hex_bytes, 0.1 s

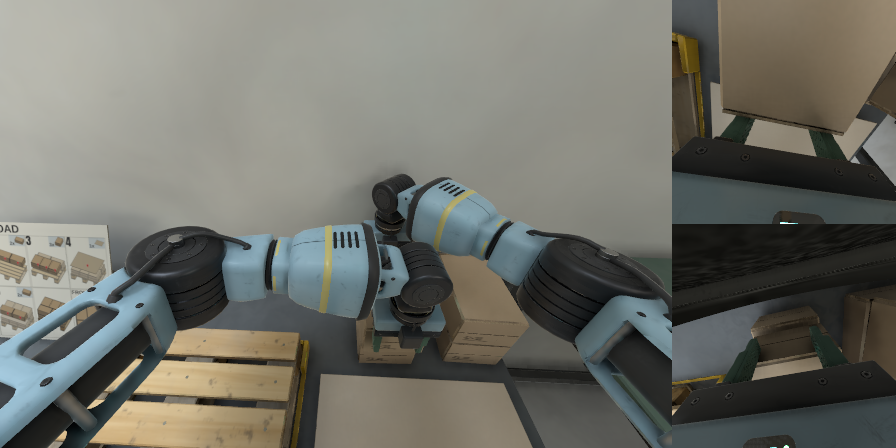R 123 460 445, 0 100 3, 100 0 -2, 70. L 120 473 232, 0 100 0, 100 0 -2, 70. Base. Camera 611, 0 60 80, 100 0 0

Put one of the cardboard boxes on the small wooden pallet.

7FC7FE7978008008005D18037F27C28008008005D1800800800
